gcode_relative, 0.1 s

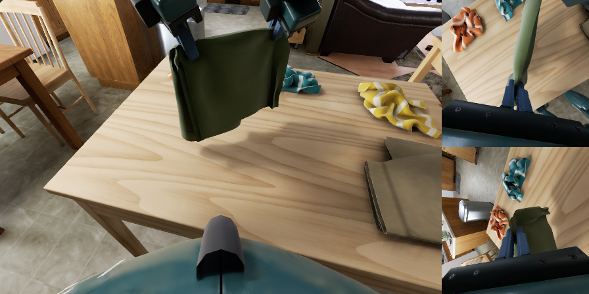R 589 -114 1094, 63 -2 -77, -70 -43 -57, 8. L 489 56 1097, 32 -21 -92, -84 -51 -18, 6. Base. Head 0 48. Camera 108 0 1261, 67 0 -74, 0 -100 0

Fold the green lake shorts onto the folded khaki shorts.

T1 G91 G1 X4.8 Y6.7 Z0.2 A0.0 B0.2 C2.3 S5.7
T2 G91 G1 X-0.5 Y2.8 Z-0.1 A0.0 B0.0 C2.3 S0.7
